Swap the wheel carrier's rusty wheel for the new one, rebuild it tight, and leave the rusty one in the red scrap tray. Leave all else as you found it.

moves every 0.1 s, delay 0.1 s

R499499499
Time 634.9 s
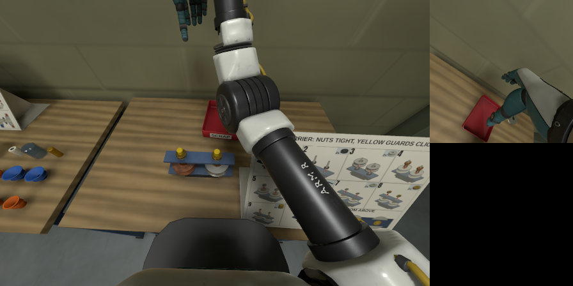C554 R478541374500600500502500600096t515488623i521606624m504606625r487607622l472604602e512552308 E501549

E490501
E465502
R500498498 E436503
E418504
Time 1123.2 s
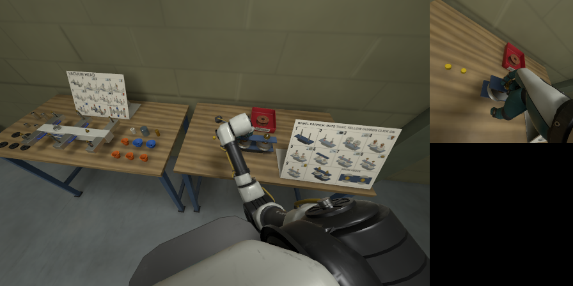C550 R529647379500600500542500591042t515509624i518588626m506543574r490540566l479539560e535633286 E478550

R503497504i498500499
R503497503i498494500
R504498502i499491501
R505498502i500492501
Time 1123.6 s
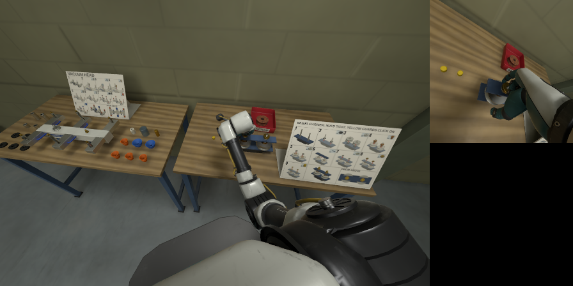C550 R531647381500600500543500590045t515508624i515594624m506543574r490540566l479539560e536632288 E478550

R506499501i500493501
R507499499i499494500
R507498498i499494500
R506498497
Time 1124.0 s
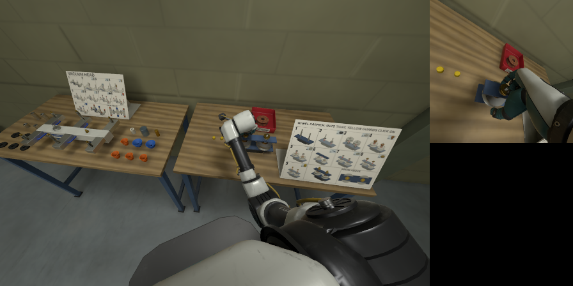C550 R533647382500600500542500591042t515508624i516588625m506543574r490540566l479539560e539632288 E478550

R504498496i499494500
hold
hold
R503499500500494500500i498493500
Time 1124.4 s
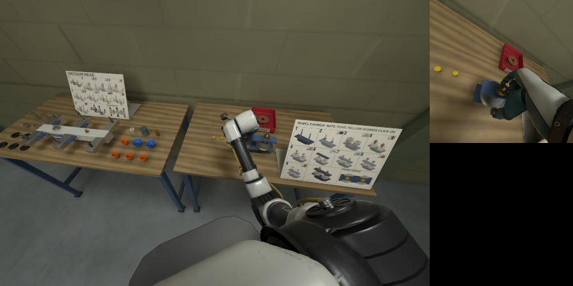C550 R535647382500600500542500591042t515508624i516587625m506543574r490540566l479539560e541632288 E478550

R505499503500488500500
R505498504500484499500i498494500
R504498505500483499500
R503498507500483500500i499499500
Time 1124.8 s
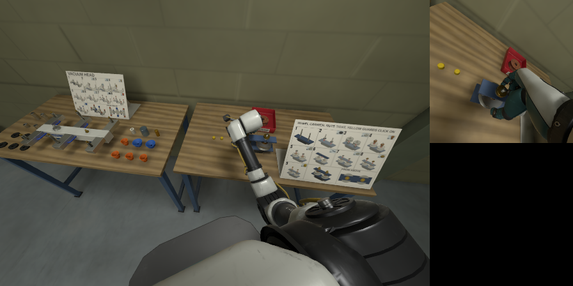C550 R536647384500600500532500595040t515508624i515583626m506543574r490540566l479539560e547631289 E478550

R502498507500484501500i500503500
R500498504500490500500i501505500
hold
hold
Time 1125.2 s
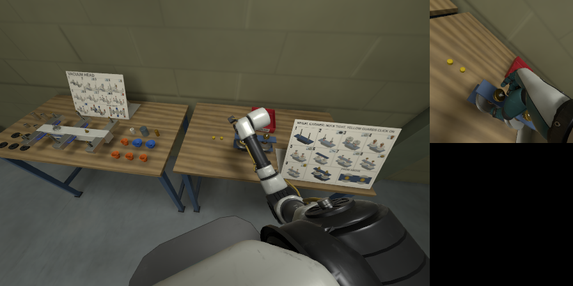C550 R537647387500600500508500600040t515509624i514583626m506543574r490540566l479539560e554629290 E478550

hold
hold
R500498499
hold
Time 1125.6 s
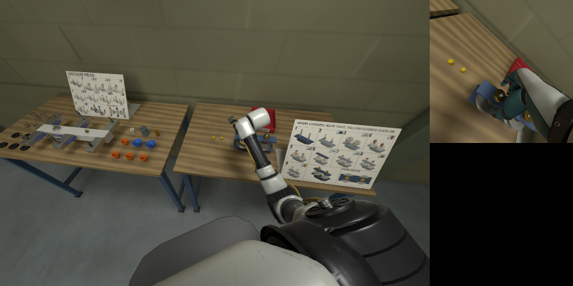C550 R537647387500600500508500600041t515509624i515585625m506543574r490540566l479539560e554629291 E478550

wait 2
R500498499t500505500i500495500
R501498500
hold
Rt500503500i500495500
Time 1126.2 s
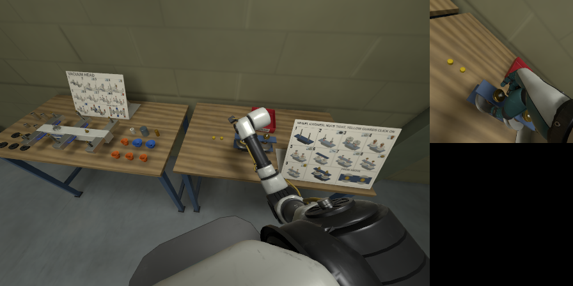C550 R538647387500600500508500600035t515512625i515581626m506543574r490540566l479539560e554629291 E478550

Rt500503500i500495500
Rt500503500i500495500
Rt500504500i500495500
Rt500504500i500494500
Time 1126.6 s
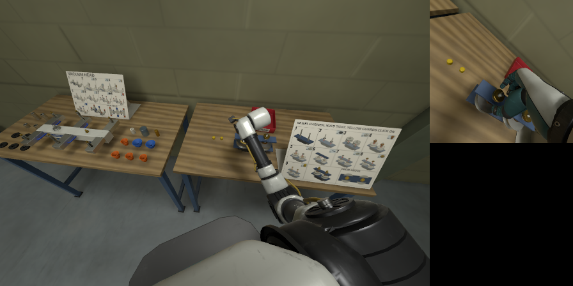C550 R538647387500600500508500600029t515515624i515576626m506543574r490540566l479539560e554629291 E478550

R499498499t500504500i500494500
Rt500505500i500494500
Rt500505500i500494500
Rt500505500i500494500
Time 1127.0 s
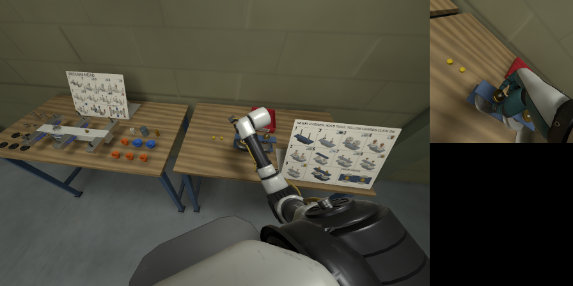C550 R538647387500600500508500600021t515520625i515569626m506543574r490540566l479539560e554629291 E478550

Rt500505500i500498500
Rt500505500
Rt501503499i501494498
Rt501511497i502485496m500500498r500500498l500501498
Rt502521494i504476492m500500497r500500497l500500497
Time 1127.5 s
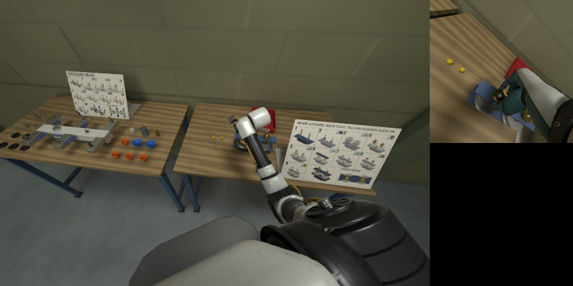C550 R538647387500600500508500600015t515525625i515566626m506543574r490540566l479539560e554629291 E478550

Rt503529490i505469487m500500497r500500497
Rm500500497r500500497l501500497
Rt503529489m500500497r500500497
Rm500500497r500500497l501501498
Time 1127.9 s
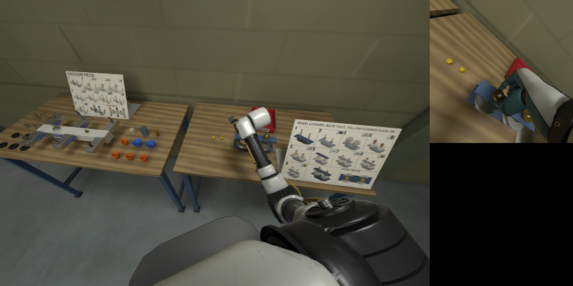C550 R538647387501600500508500600013t515526624i517564626m506543570r490540562l479539556e554629291 E478550

Rm500500497r500500497l500500498
hold
Rt504528490m500500497r500501497l500500498
hold
R498498499500503500500
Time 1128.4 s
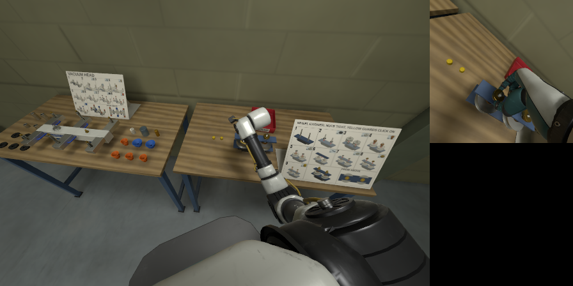C550 R538647387501600500508500600013t515526624i517565626m506544566r490540559l479539553e554629291 E478550

R498498499500506500500m500501498r500501499l500501499
R498498499500507500500
R499498499500507500500
R499498499500507500500t507529490m500501499r499501499l500501499
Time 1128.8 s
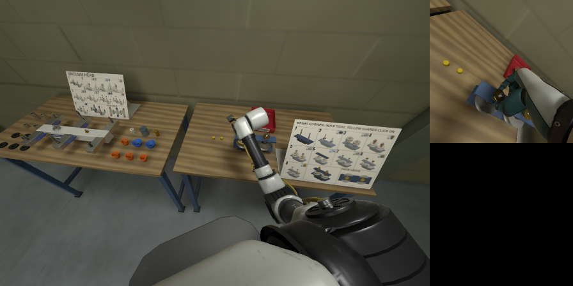C550 R537647387500600500514500599013t513526624i517565626m506544563r490542557l479540552e552629291 E478550

R499498499500508500500
R499498499500508500500
R499498499500508500500
R499498499500507500500t510529489r500501499
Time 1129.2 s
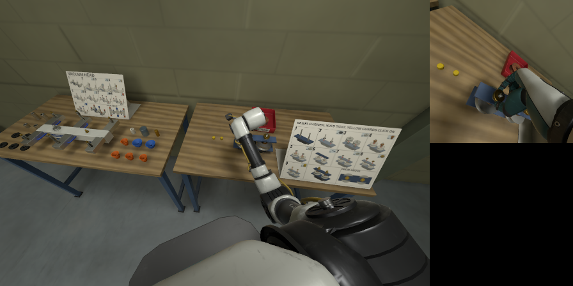C550 R537647387500600500526500597014t512526624i517565626m506545563r490542556l478541551e549629291 E478550

R499498499500507500500
R499498499500508500500
R499498499500508500500
R499498499500508500500t511529490
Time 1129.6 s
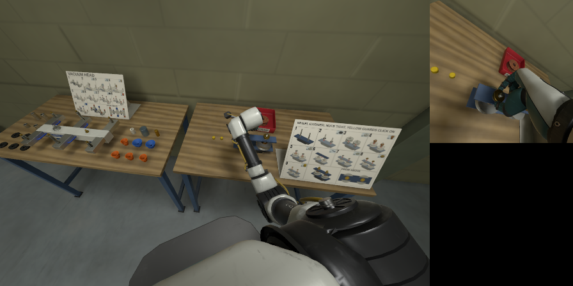C550 R537647387500600500536500593014t512526624i517564626m506545563r490543556l478541551e546630292 E478550

R499498499500507500500
R499498499500506500500
R499498499500504500500t512530489
R499498499500503500500
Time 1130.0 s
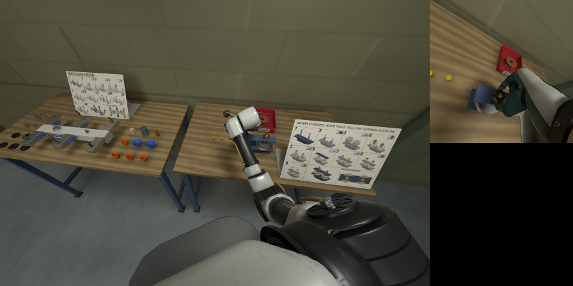C550 R538647387500600500543500590014t512526624i518564626m506545563r490543556l478541551e543630292 E478550

R499498499500503500500
R499498499500503499500t513530489
R499498499499503499500
R499498499499503500500
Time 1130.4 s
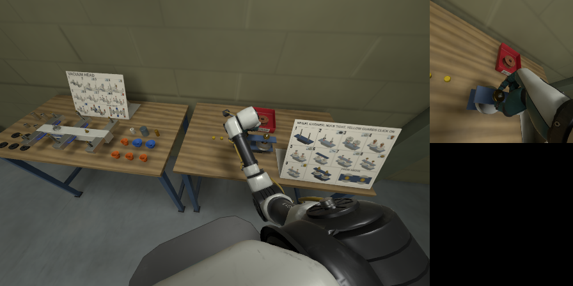C550 R538647387500600500546499589014t513526624i518564626m506545563r490543556l478541551e542630292 E478550

R499498499500503500500
R499498499500503500500
R499498499500504500500t514530489i503471488
hold
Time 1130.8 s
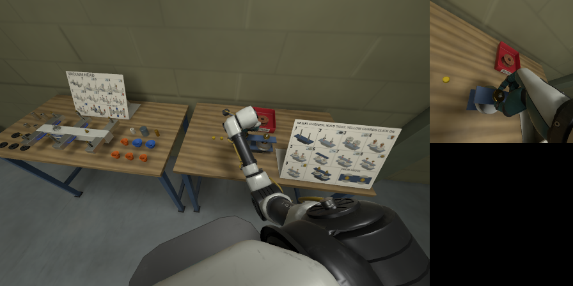C550 R538647387500600500548500587014t513526624i518564626m506545563r490543556l478541551e541629293 E478550

R499498499500503500500
R499498499500503500500i505472489
R499498499500504500500
R499498499500504500500
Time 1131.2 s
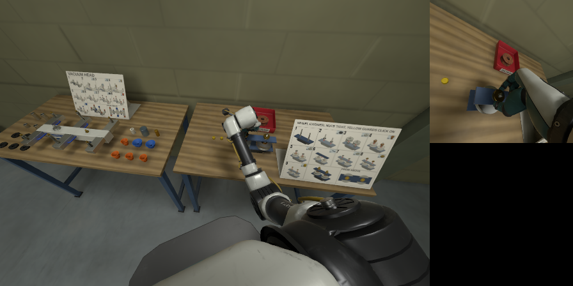C550 R538647387500600500552500586014t515525624i517564626m506545562r490543556l478541551e540629293 E478550

R498499499500504500500i503471488
hold
R498498499500503500500
R498498499500505500500
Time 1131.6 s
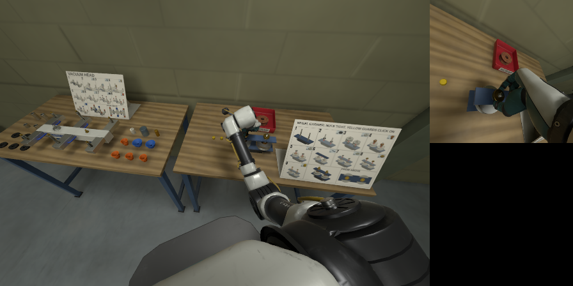C550 R538647387500600500555500584014t515526624i516565626m506545562r490543556l478541551e539629294 E478550

R498498499500507500500
R498498499500507500500
R499498499500505500500
R499498499500504500500
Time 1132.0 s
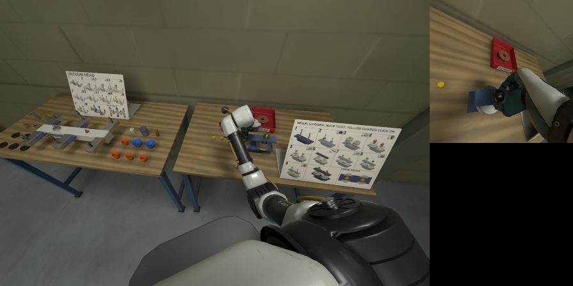C550 R538647387500600500561500580014t514526624i516565626m506545562r490543556l478541551e537629294 E478550

R499498499500499500500
hold
hold
hold
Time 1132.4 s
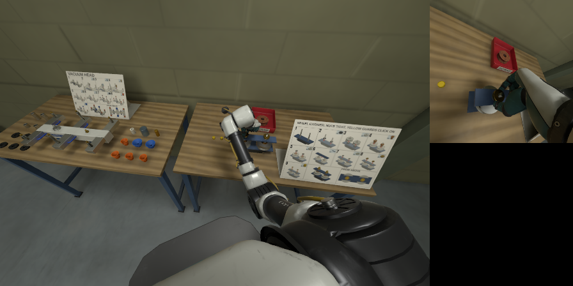C550 R538647387500600500559500580014t515526624i516565626m506545562r490543556l478541551e538629294 E478550

hold
R499498499500503500500t513533487i505470487
R499499499500504500500t513534486i505469486
R499499499500505500500
R499499499500505500500
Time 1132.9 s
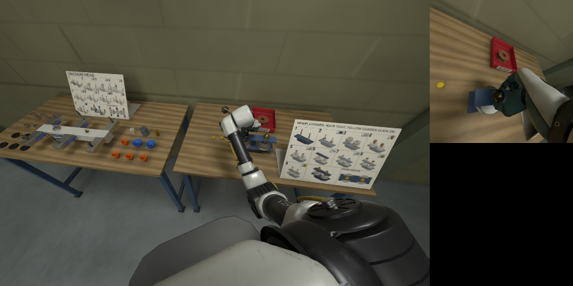C550 R538647387500600500562500579014t515526624i516565626m506545562r490543556l478541551e537629294 E478550

R499499499500504500500
R498499499500503500500
R499499499500503500500
Rt514534486i505468486
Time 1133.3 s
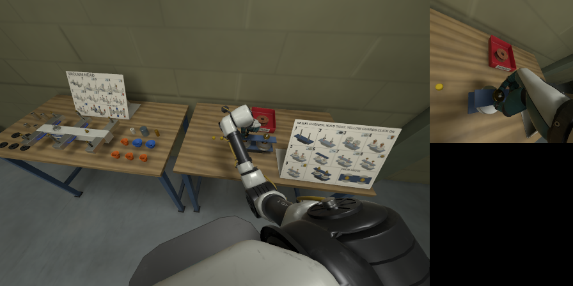C550 R538647387500600500564500577014t514526624i517565626m506545562r490543556l478541551e537629295 E478550

R499499499500503500500
hold
R497498501500502500500i506470487
R496498503500502500500
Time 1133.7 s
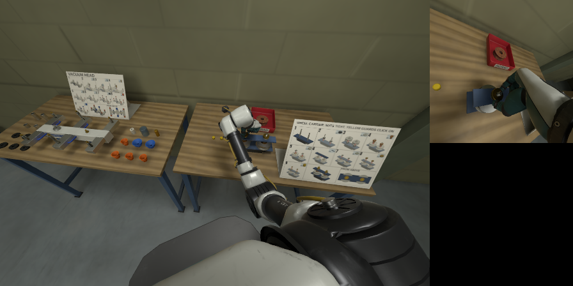C550 R538647387500600500566500575013t518526624i515563625m506545562r490543556l478541551e536629295 E478550

Rt508533487
R496498503501502500500
hold
R496498503500502500500
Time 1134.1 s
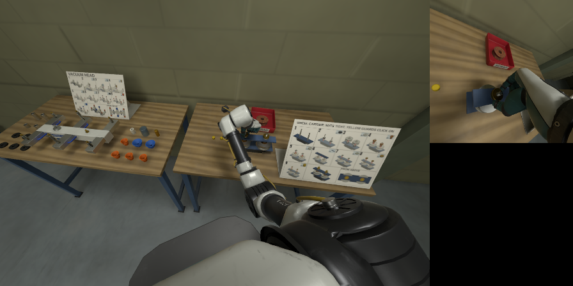C550 R538647387501600500568500573013t518527624i515563625m506545562r490543556l478541551e535628296 E478550

R496498503500503501500
R496498503501504501500
hold
hold
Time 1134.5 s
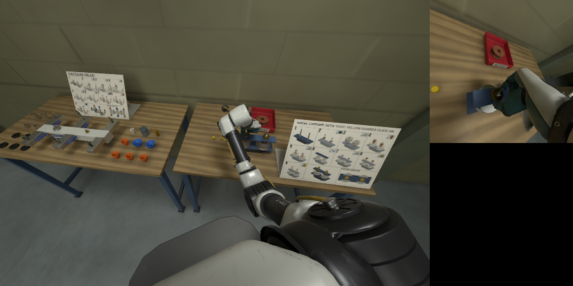C550 R538647386500600499570500571013t517527624i515563625m506545562r490543556l478541551e535628296 E478550

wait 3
R498499501500500500500
Rt509533487
R498499501
hold
Rt507529489i506472488
Rt503514496i502487496
Rt500499500i500501500
Rt500497500i500503500
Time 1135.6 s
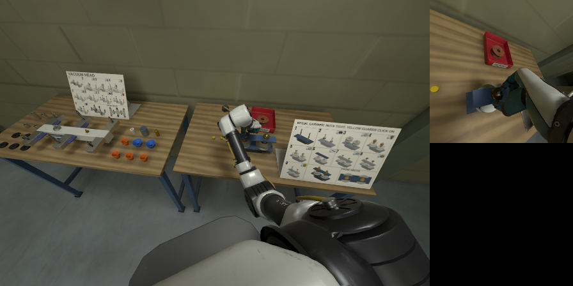C550 R539647386501600499570500571013t517527624i515563625m506545562r490543556l478541551e535628296 E478550

Rt501496500i500504500
Rt501489500i500512500m500500502r500499502l500499501
Rt500487500i501516500m500498507r500498506l500498505
Rt498492500i500510500m500498507r500499505l500499504
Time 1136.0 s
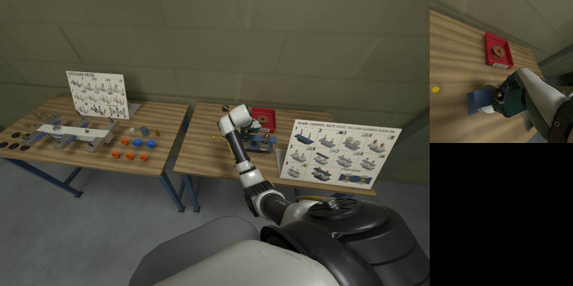C550 R538647386500600499571500571022t517521624i515570626m506545563r490543556l478541551e535628295 E478550

Rt498498500i500503500m500499508r500499503l501498504
Rm500500505r500498504l501499504
Ri500499500l501500504
Rt500501500m500500502r500499503
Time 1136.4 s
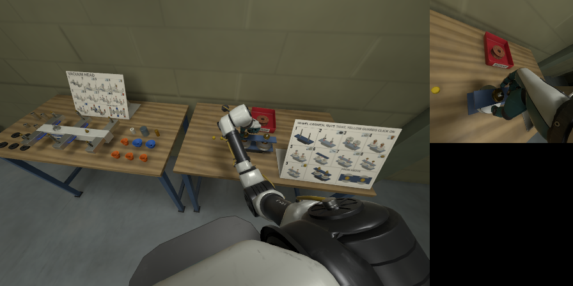C550 R538647386500600499571500571033t515513624i515580626m506543572r490540562l479539557e535628295 E478550

hold
Rr500501501l500500501
Rr500501501
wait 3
R498489500
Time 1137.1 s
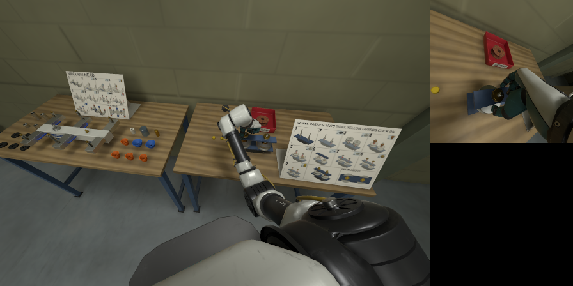C550 R539647386500600499571500571033t515514624i515580626m506543574r490540566l479539560e535628295 E478550

R497481501
R497477500
R497479500
R493486503501496500500
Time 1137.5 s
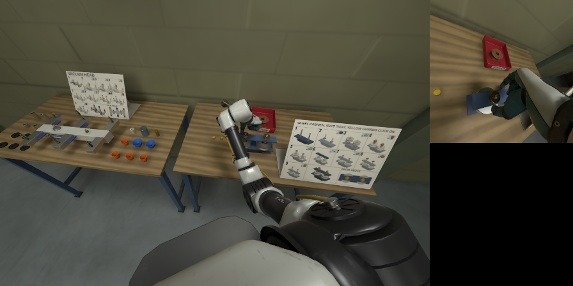C550 R538641387500600500571500571033t515514624i515580626m506543574r490540566l479539560e534627298 E478550

R486493507501491501500
R480496511501488501500
R477498513500487500500
R475502514500485500500
